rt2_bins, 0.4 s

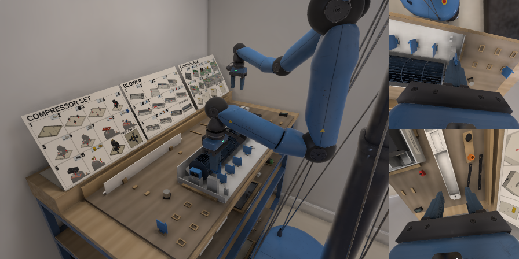R 603 -443 203, 0 0 -100, 100 -7 0, 51. L 348 281 145, 0 1 -100, 0 100 1, 2. Base. Camera -1 909 666, 50 -73 -46, -83 -56 -2

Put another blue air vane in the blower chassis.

0 128 128 128 128 128 128 117 130 75 126 128 128 128 255 128 128 128
